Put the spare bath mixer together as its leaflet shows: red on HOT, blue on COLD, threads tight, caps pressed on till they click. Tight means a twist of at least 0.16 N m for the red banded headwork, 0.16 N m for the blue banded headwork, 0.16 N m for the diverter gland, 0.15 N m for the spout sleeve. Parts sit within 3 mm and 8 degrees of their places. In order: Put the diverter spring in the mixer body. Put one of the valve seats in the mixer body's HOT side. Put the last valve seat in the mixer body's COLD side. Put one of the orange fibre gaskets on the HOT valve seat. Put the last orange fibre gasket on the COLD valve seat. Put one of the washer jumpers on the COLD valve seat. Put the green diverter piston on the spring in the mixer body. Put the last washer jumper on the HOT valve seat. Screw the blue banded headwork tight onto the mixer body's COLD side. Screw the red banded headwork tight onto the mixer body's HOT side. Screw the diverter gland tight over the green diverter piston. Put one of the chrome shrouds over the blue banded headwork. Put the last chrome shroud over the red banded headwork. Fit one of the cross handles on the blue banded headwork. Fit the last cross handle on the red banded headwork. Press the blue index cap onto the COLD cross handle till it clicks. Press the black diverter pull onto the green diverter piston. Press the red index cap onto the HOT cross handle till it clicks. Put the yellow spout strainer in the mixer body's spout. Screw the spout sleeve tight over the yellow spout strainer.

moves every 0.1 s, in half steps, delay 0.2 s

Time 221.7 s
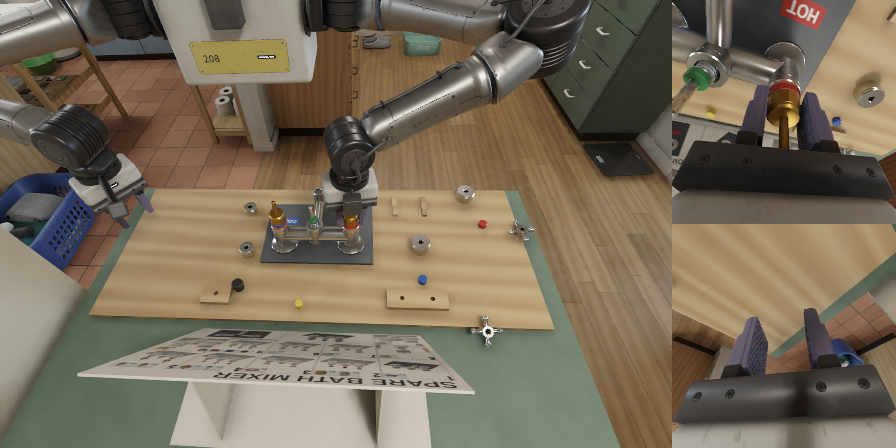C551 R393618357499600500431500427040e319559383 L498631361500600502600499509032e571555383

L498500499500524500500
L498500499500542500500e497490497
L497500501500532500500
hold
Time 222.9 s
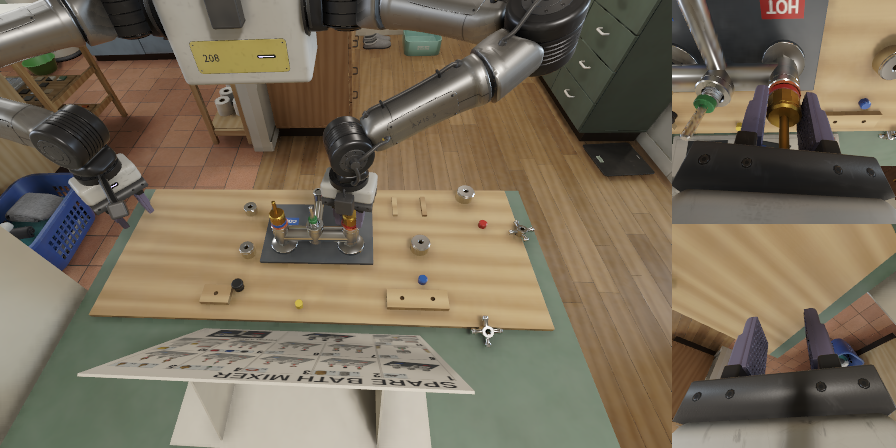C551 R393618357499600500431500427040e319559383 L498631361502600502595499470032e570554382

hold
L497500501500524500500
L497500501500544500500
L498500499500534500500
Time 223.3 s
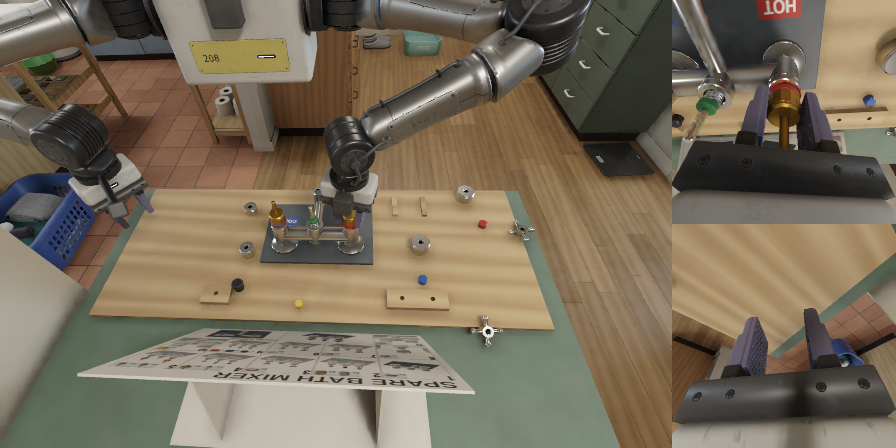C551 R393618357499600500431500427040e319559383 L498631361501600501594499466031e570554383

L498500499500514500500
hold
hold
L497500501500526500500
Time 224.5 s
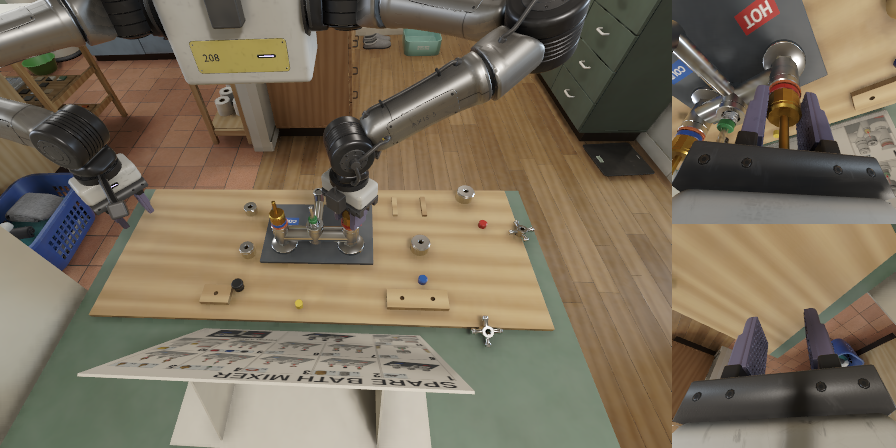C551 R393618357499600500431500427040e319559383 L499631361502600501572499431031e570552382

L499500502500532500500
L498500499500514500500
hold
hold
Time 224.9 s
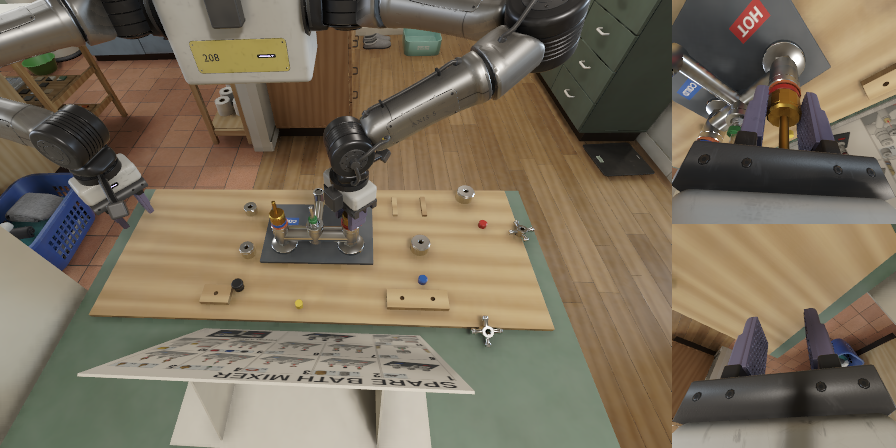C551 R393618357499600500431499427040e319559383 L500631361502600501558499419032e570552382

R506504500500500500506 L500500500500502500529
R513508499
R524512499500502500500
R534512501500506500500
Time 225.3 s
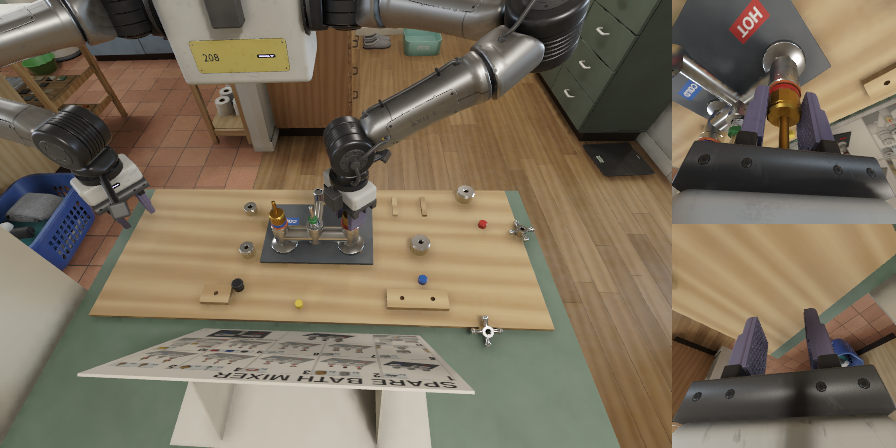C551 R394619357499600500431499427040e319559382 L500631361502600501558499418031e570552382

R546514500500512500500 L500494500
R555516499500518500500 L500486500
R562522502500524500500 L500480500500492500500
R566524504500528500500 L500478500500484500500
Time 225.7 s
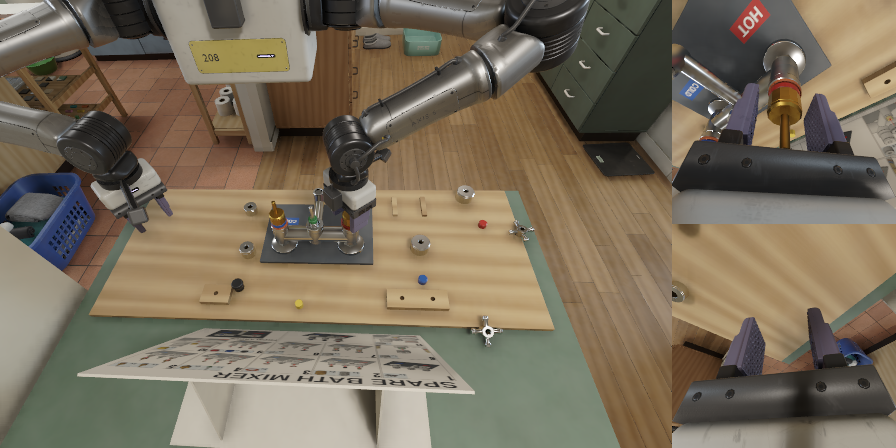C551 R402622357499600500427499432046e325561377 L499631361502600501557499418053e570552382

R566524502500530500500 L500480500500474500500
R566524502500530500500 L500480500500466500500
R566526502498528499500e562518470 L500480500500462500500
R566530502498526499500 L500480500500462500500
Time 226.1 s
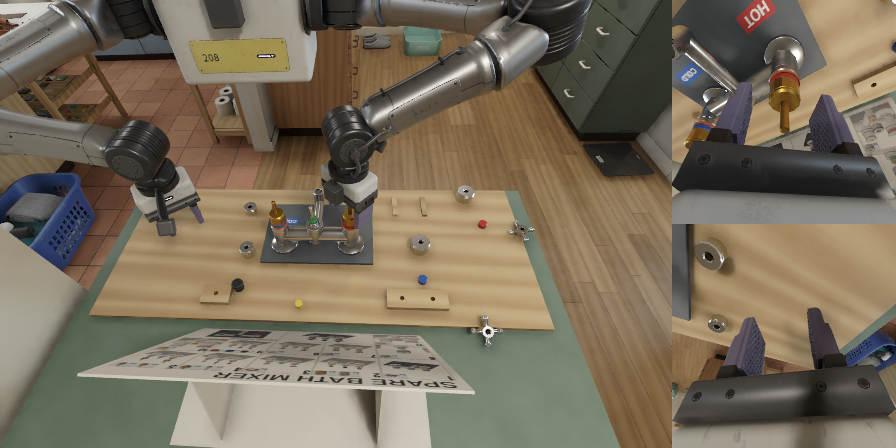C551 R417627358499600500414499449046e337565369 L499626361502600501569499427061e571550383

R563534500500524500500 L500480500500462500500
R558538501501520498500 L500480500500462500500
R554544501501512498500 L500480500500462500500e502488505
R548550500500508500500 L500480500500462500500e502486505
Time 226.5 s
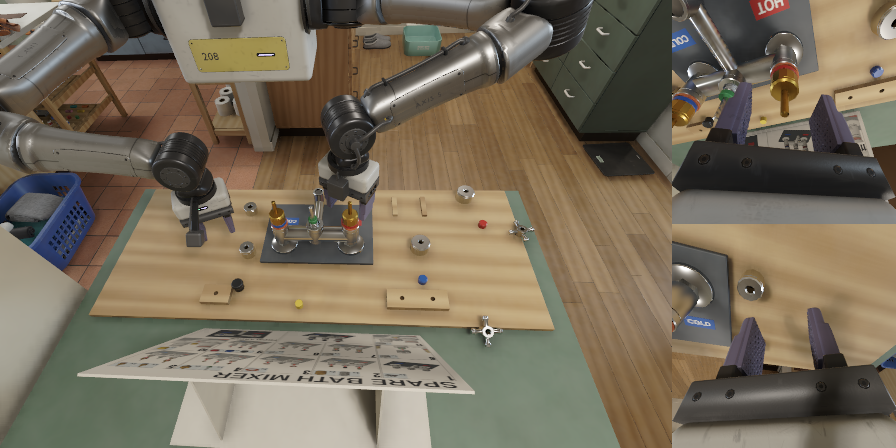C551 R431634358499600500406499466046e351570363 L499622361502600501587499450061e571549384

R534552501 L500480500500462500500e502490505
R519548501 L502482501500462500500e504492506
R506542500 L504486502500462500500
R500532500 L508486501500462500500
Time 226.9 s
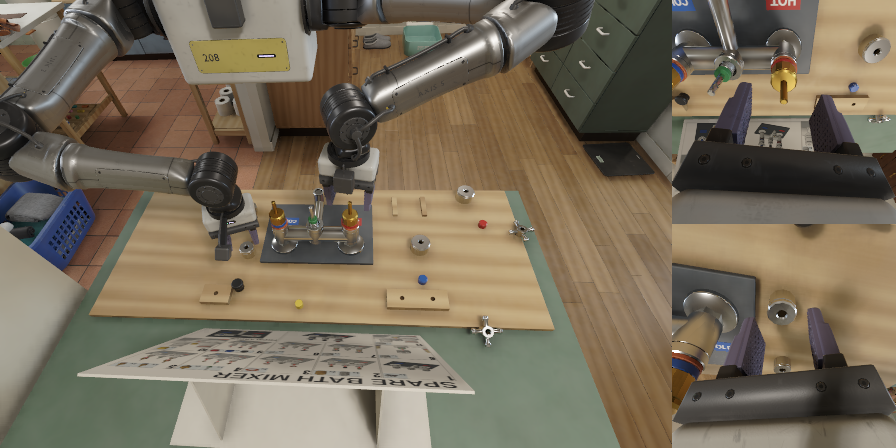C551 R440645358499600501404499471046e361578361 L498617361501600502597499477061e572546385

R498522499 L514490502500464500500
R498514499 L518492503500464500500
L518494503500462500500
L518494503500462500500
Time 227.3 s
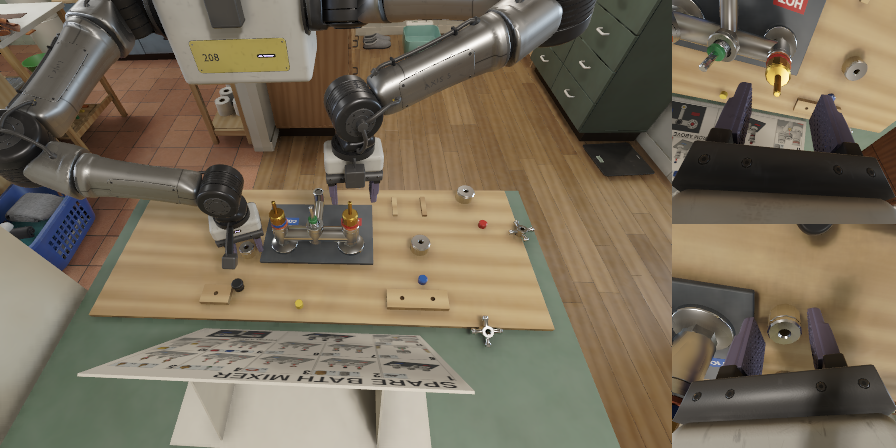C551 R441651358499600501404499471046e363583362 L500615361501600502600499505061e574546388

L520494504500462500500
L520496504500462500500e512496518
L518498503500462500500
L519496501500462500500
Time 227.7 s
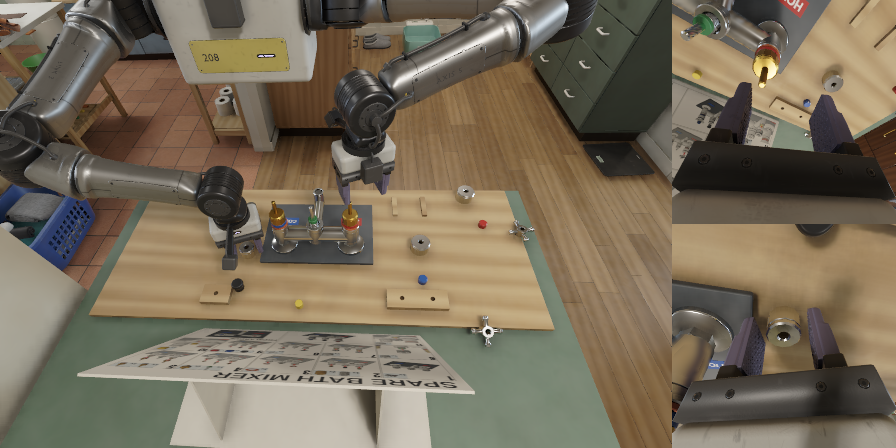C551 R441651358499600500404499471046e363583362 L504613361500600502594499534061e577547392

L520496504500462500500
L520496504500462500500
L520498504500462500500
L521500502500462500500
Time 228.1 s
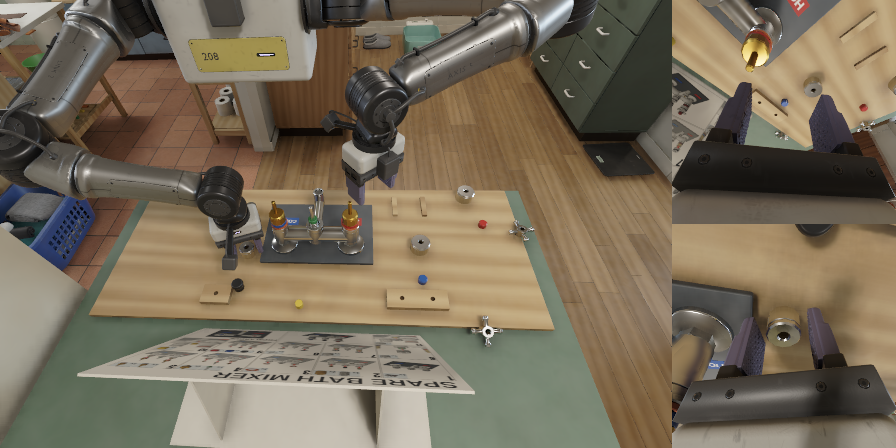C551 R441651358499600500404499471046e363583362 L508612362499600502581500559061e580547396

L519500501500464500500
L518498503501464498500
L518498503501462498500
L518498503500462500500
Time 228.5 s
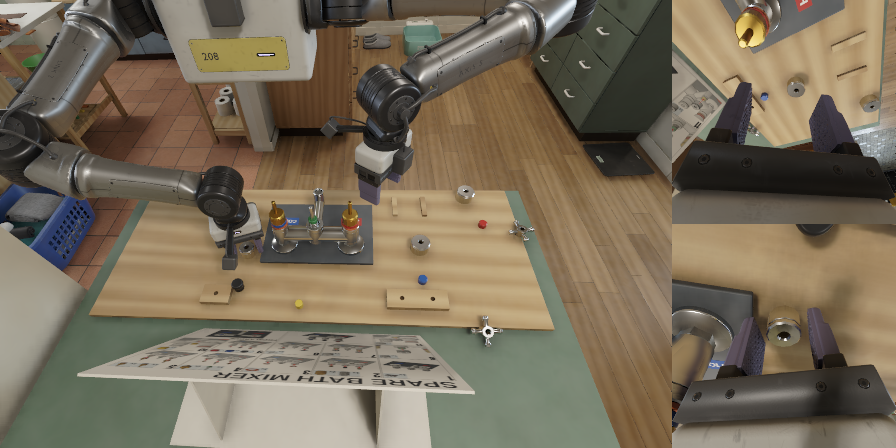C551 R441651358499600500404499471046e363583362 L512612362499600501561500579061e583548401

L521498502500462500500e510500522
L520498504500462500500e509498521
L520498504500462500500
L520498504500462500500
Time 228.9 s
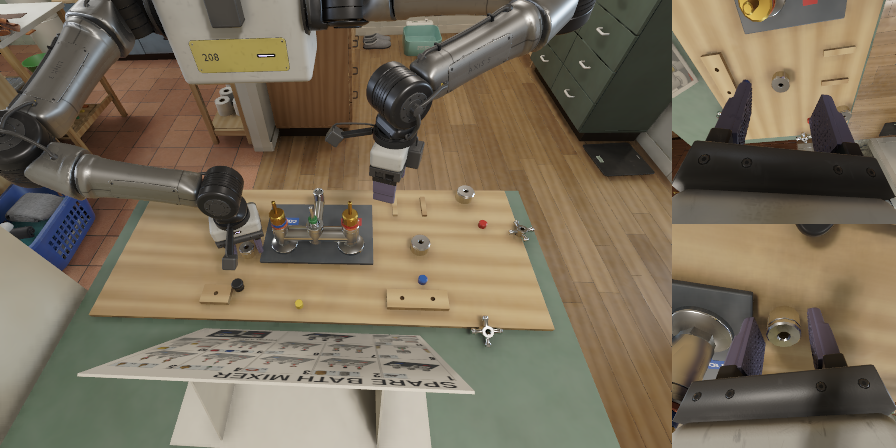C551 R441652358499600501404499471046e363583362 L516612362499600501535499593061e585549405

L518500503500462500500
L518500503500462500500
L519500501500464500500
L521500502500464500500
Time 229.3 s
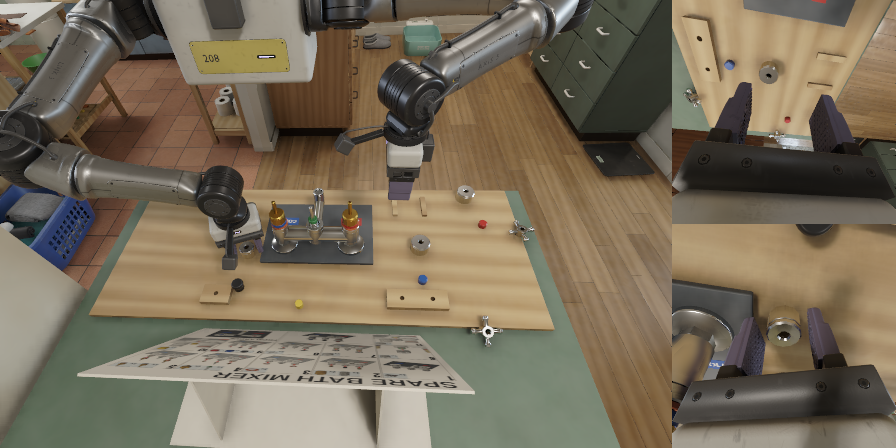C551 R441651358499600500404499471046e363583362 L521612362498600501507499600061e587551410

L520500504500462500500
L520500504500462500500
L520500504500462500500
L518500503500464500500
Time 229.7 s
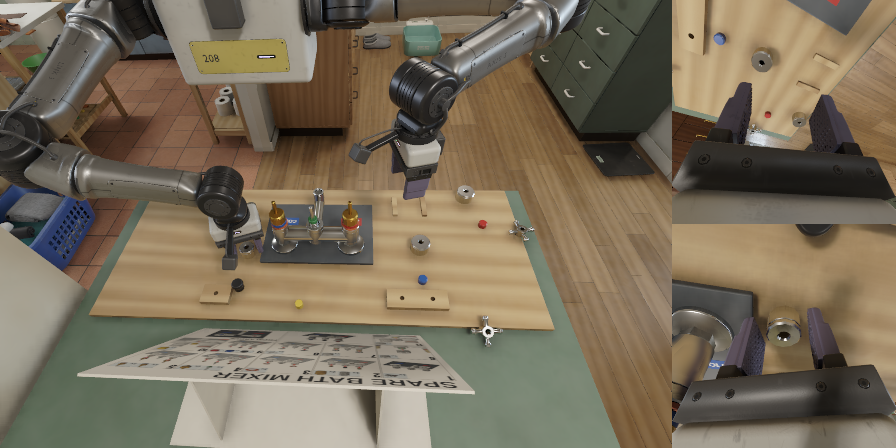C551 R441651358499600500404499471046e363583362 L525611363498600500479499598061e589553414

L510500502500478500500
hold
L500500500
hold
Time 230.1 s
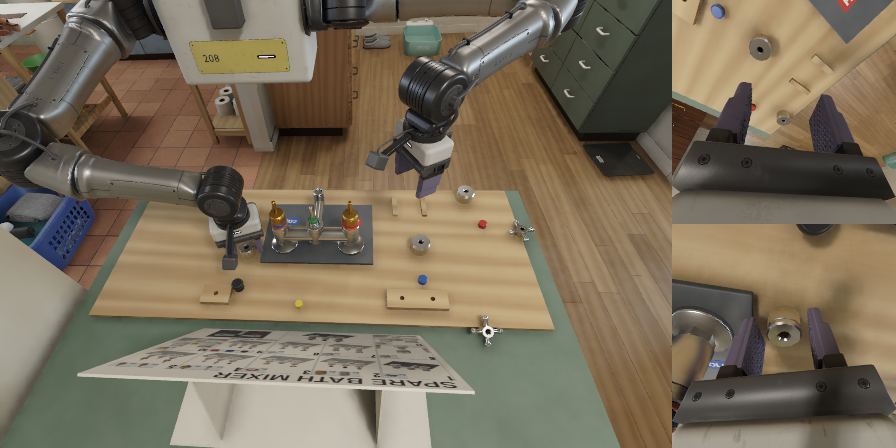C551 R441651358499600500404499471046e363583362 L529612363498600500459499591061e590554418

L502500501500498500500
L508500501500484500500
L514500502500470500500
L518500503500464500500e503500514
L520500504500462500500
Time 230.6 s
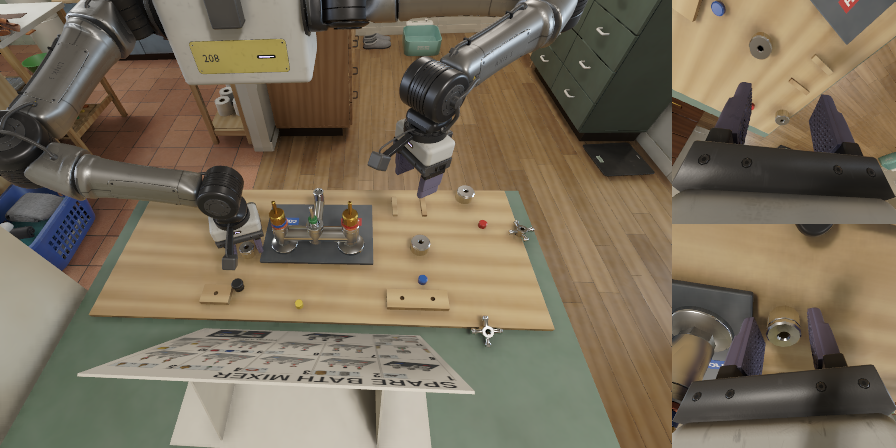C551 R441651358499600500404499471046e363583362 L529612363498600499455499589061e591555419

L521500502500462500500
L518500503500462500500
L518500503500462500500
L520502504500464500500
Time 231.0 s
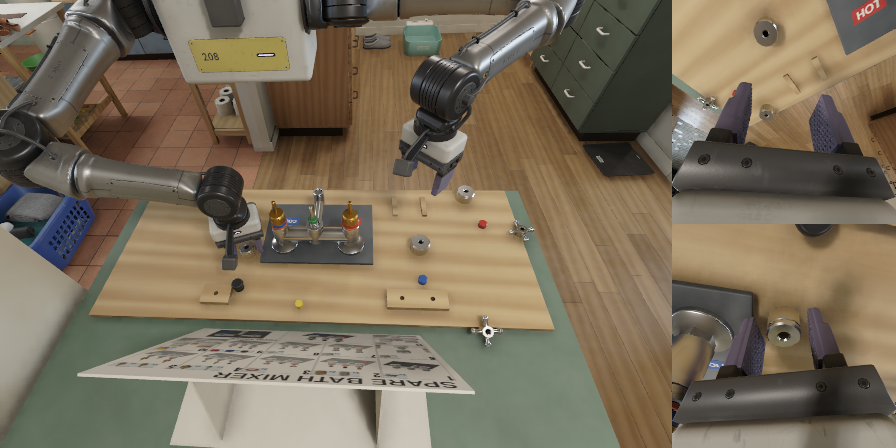C551 R441651358499600500404499471046e363583362 L534612363498600499432499573061e592555423

L516500502500470500500
L510500502500478500500
L504500502501488498500
hold
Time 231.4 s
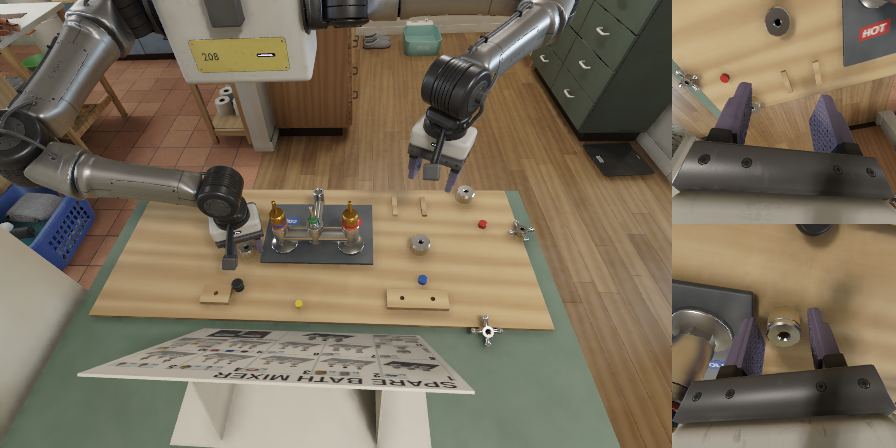C551 R441651358499600500404499471046e363583362 L538612364498600498415499553061e593557426

hold
hold
R500500500500500500495
hold
hold
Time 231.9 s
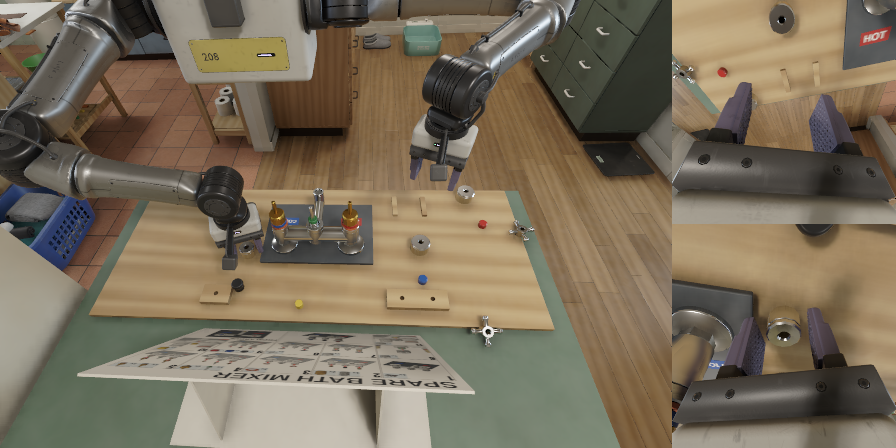C551 R441651358499600500404499471046e363583362 L539612364499600499412500548061e593557427

R502500501500500500495
hold
R500500500500500500495
hold
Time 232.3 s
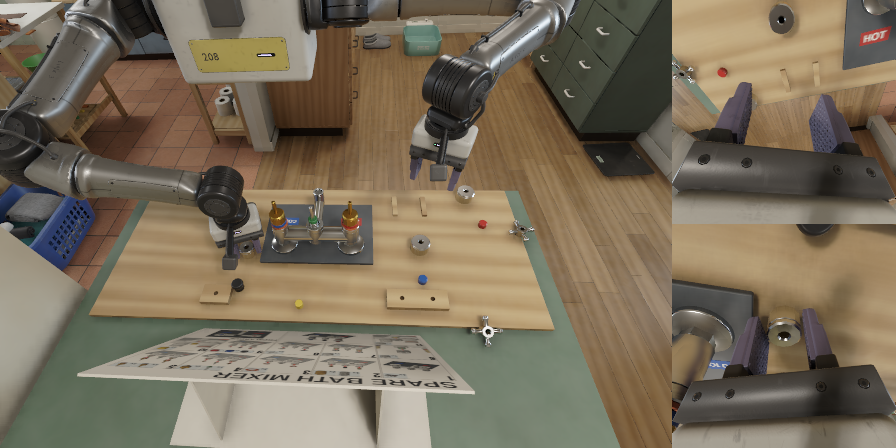C551 R441651358499600500404499471037e363583362 L539612364499600499412500548061e593557427

R500500500500500500495
hold
hold
hold
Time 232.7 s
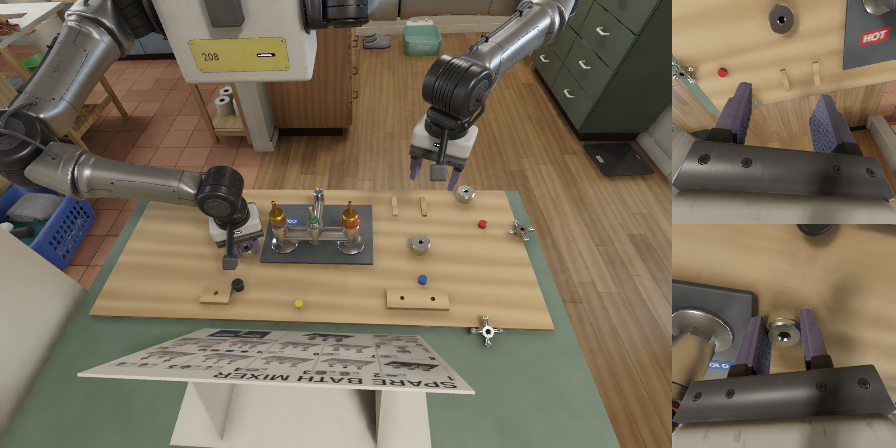C551 R441651358499600500404499471032e363583362 L539612364499600499412500548061e593557427

R500494500
R500488500
R500478500
R500470500
R500458500
R498450499
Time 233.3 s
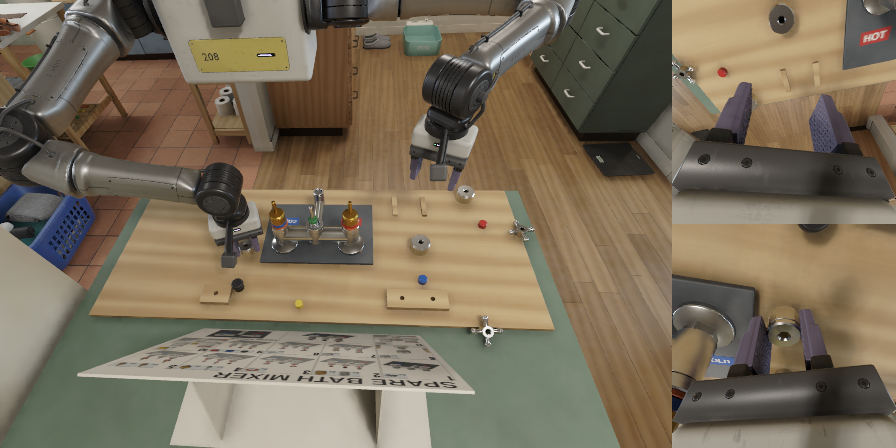C551 R441649358499600500404499471032e362581361 L539612364499600499412500548061e593557427

R498440499
R503434499
R506434496
R508434490
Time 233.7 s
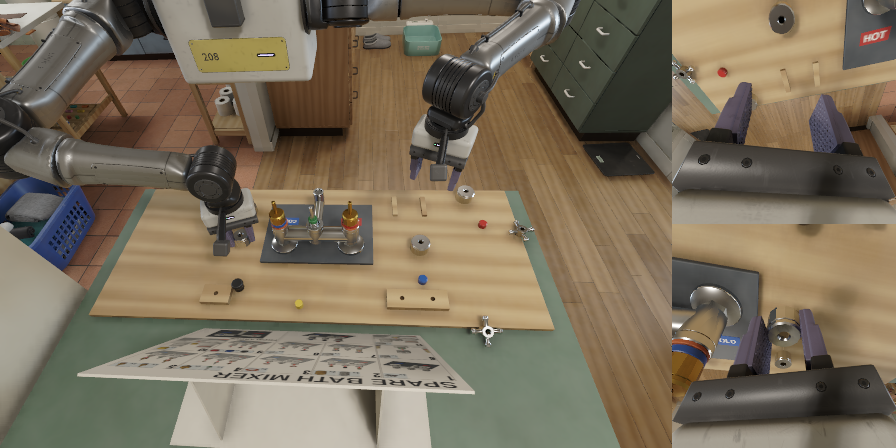C551 R440638358499600500404499471032e361575360 L539612364499600499412500548061e593557427

R515436489
R522436488
R532442490500494500500
R540450493500488500500
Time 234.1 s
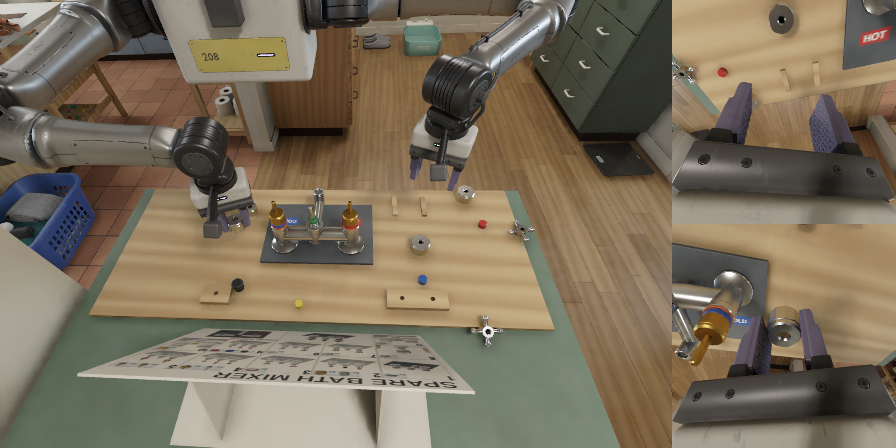C551 R442624357499600500404499471032e362567359 L539612364499600499412500548061e593557427

R547460496500478500500
R549470497498468499500
R546480500498464499500
R542488503500464500500
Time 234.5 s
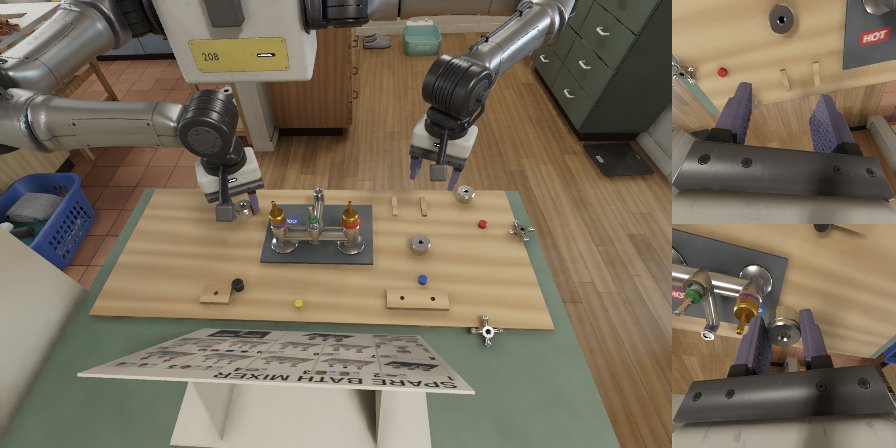C551 R450613355499600500407499462032e370561357 L539612364499600499412500548061e593557427

R540494504500466500500
R540496504500464500500
R538496503500464500500
R535498504500466500500
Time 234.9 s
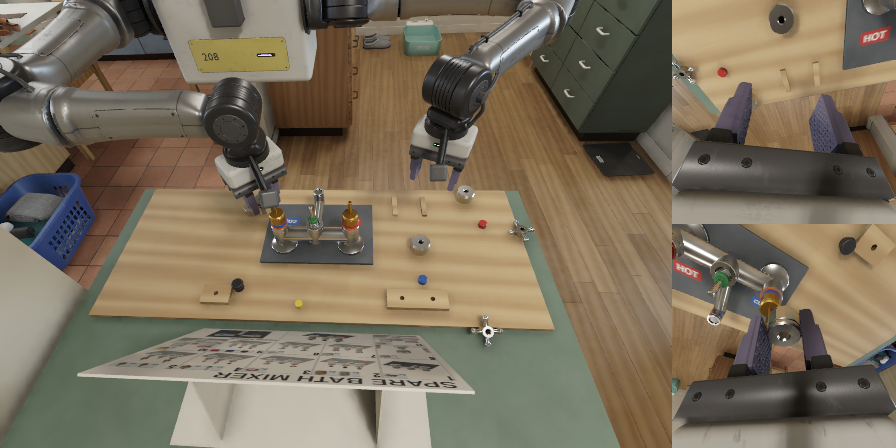C551 R460610355499600500421499439032e379560356 L539612364499600499412500548061e593557427

R534502506498466499500
R536504508498464499500
R536508508500464500500
R533510509500466500500
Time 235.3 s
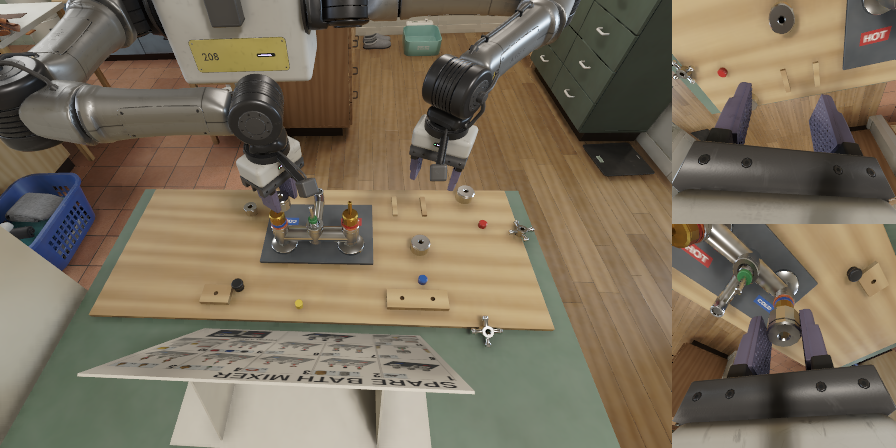C551 R467610356499600499440499420032e387560356 L539612364499600499412500548061e593557427

R530514510500470500500
R527516513500474500500
R522518516500482500500
R516518513500490500500
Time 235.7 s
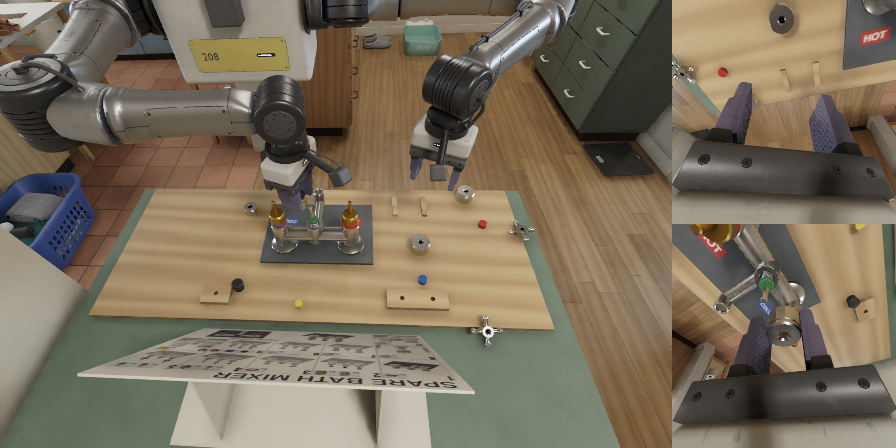C551 R474612357499600499462499408032e394561357 L539612364499600499412500548061e593557427

R511514511
R505508509
R500504504
hold
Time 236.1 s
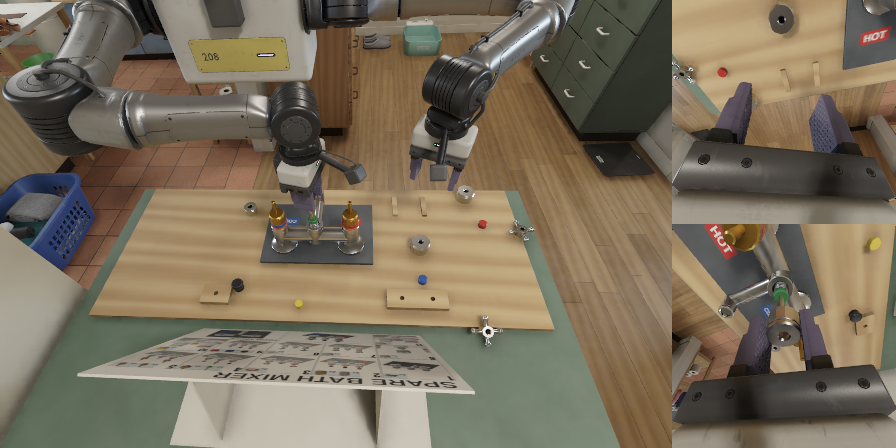C551 R478616360499600499470499404032e398563357 L539612364499600499412500548061e593557427

hold
hold
R501502498
R503506499
R503510499
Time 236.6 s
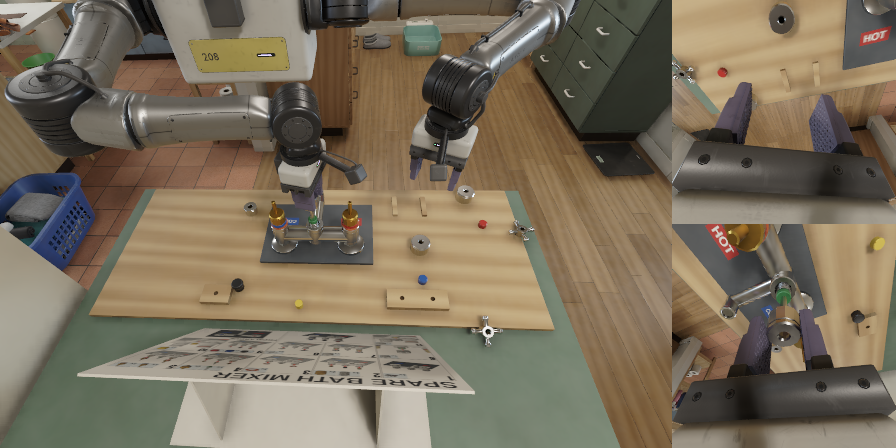C551 R478616361499600499470499405032e398564357 L539612364499600499412500548061e593557427

R502512501
R502512501
R500512500
R500512500
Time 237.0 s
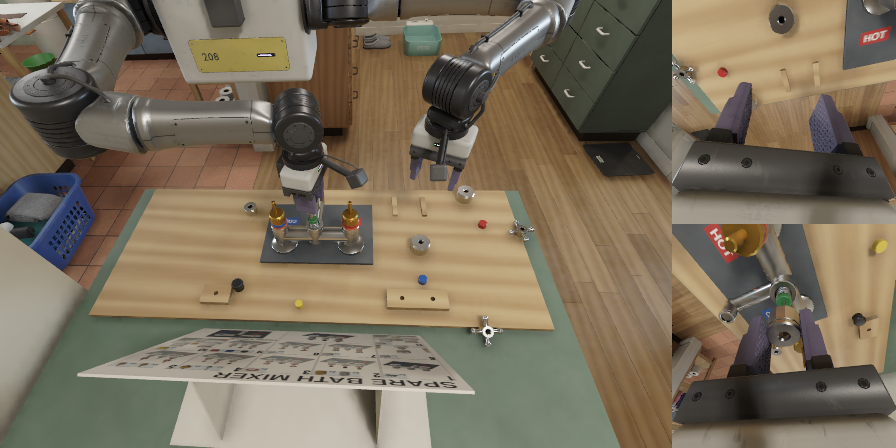C551 R478619361499600499470499405032e399565358 L539612364499600499412500548061e593557427

R498510499
R500508500
R500506500
R500504500
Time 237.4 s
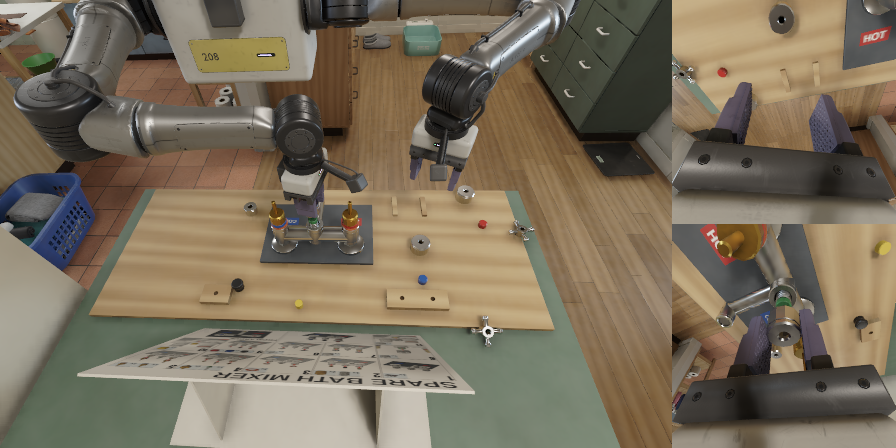C551 R478621360499600499470499405032e399566358 L539612364499600499412500548061e593557427

hold
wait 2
R500500500
R502502501
R502504501
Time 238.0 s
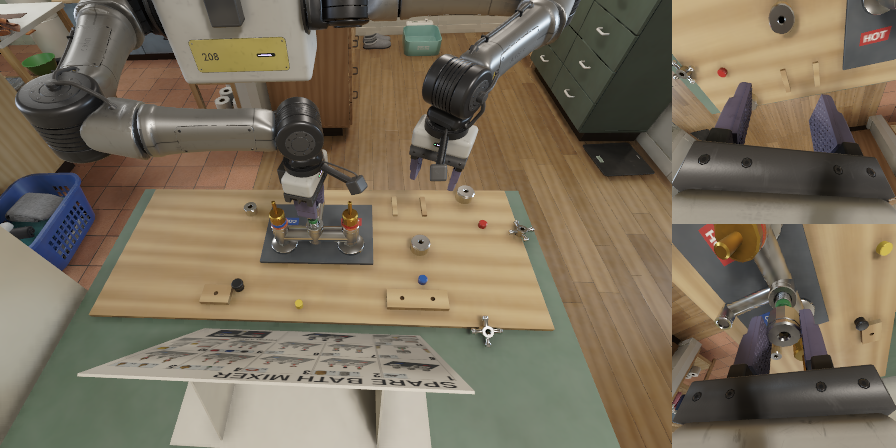C551 R478622360499600499470499405032e399567358 L539612364499600499412500548061e593557427

R500506500
R500508500
R500508500
R500506500
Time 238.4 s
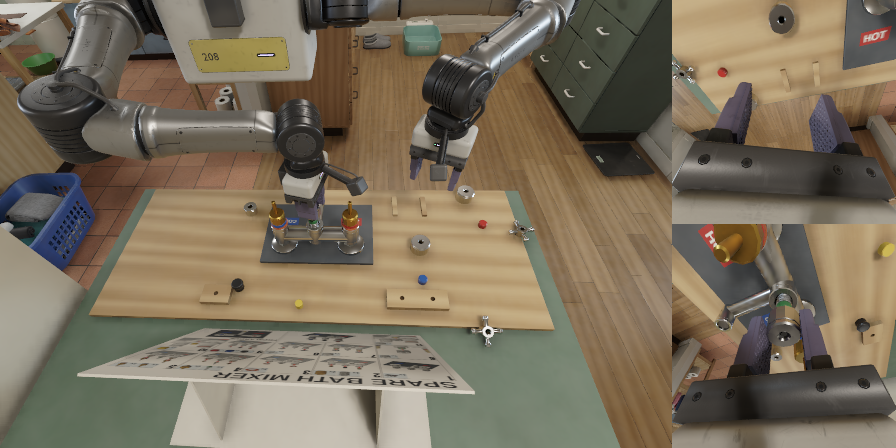C551 R478623361499600499470499405032e399567358 L539612364499600499412500548061e593557427

R500506500
R500506500
R502506501
R502506501
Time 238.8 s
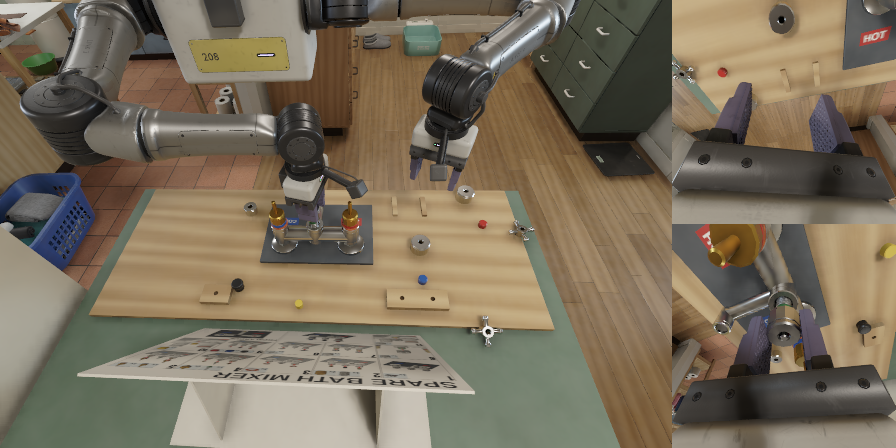C551 R478625361499600499470499405032e399568358 L539612364499600499412500548061e593557427

hold
R500502500
hold
hold
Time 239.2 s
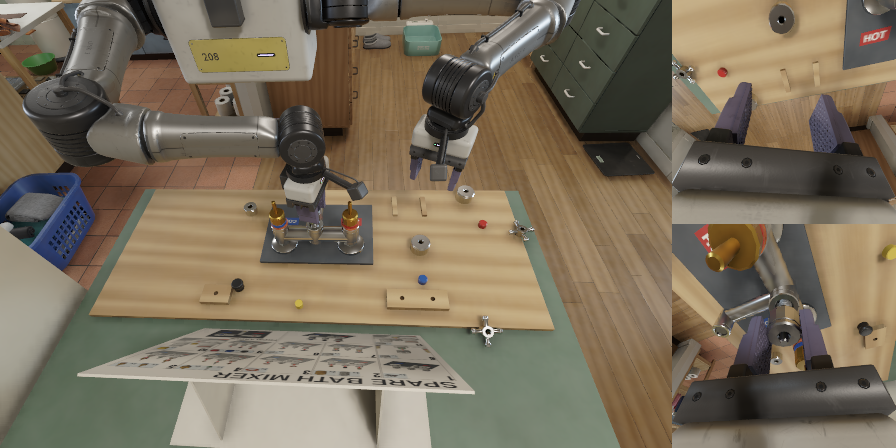C551 R479626361499600499470499405032e399569358 L539612364499600499412500548061e593557427

hold
R500502500
hold
R500504500
R500506500
R500506500
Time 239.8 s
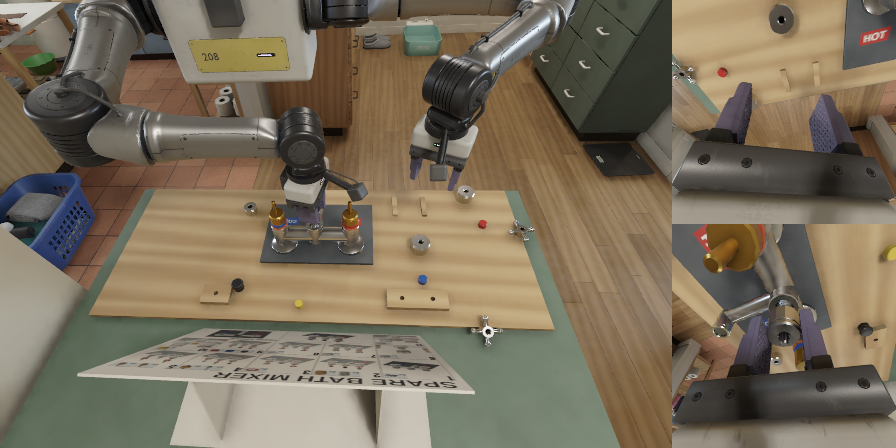C551 R478626361499600499470499405032e399569358 L539612364499600499412500548061e593557427

R500506500
R500506500
R500506500
R501506498
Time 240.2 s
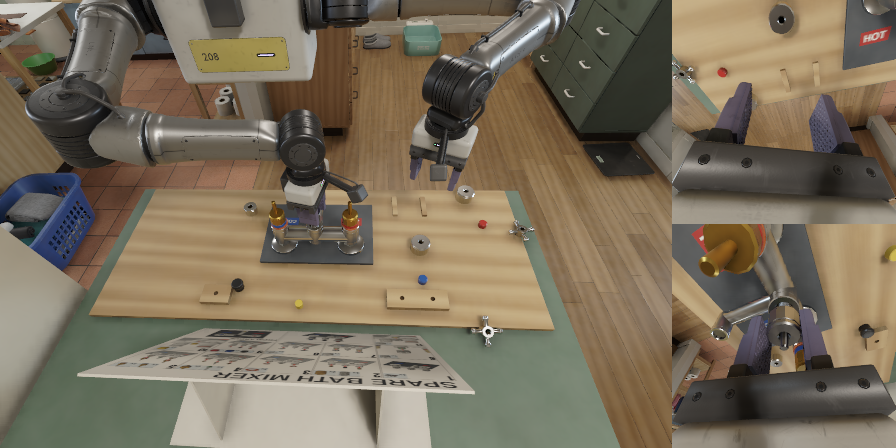C551 R478628361499600499470499405032e400570358 L539612364499600499412500548061e593557427

R501506498
R500504500
R500504500
R500504500
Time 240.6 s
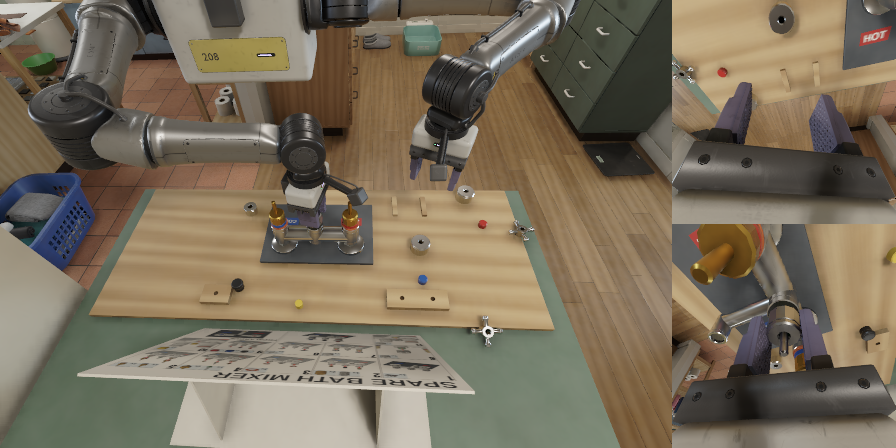C551 R479629361499600499470499405032e400571358 L539612364499600499412500548061e593557427

R500504500
hold
hold
R501504498500518500500
